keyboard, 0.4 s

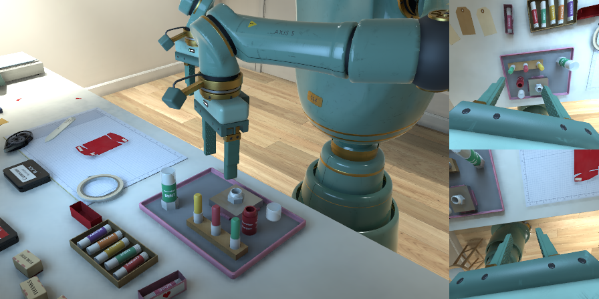R -54 385 944, 0 100 -1, -76 0 65, 48. L -5 375 624, 0 100 0, -42 0 91, 75. Camera 1297, 0 50 87, 100 -1 0

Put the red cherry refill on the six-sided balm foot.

L> a4 f30 w1 x30
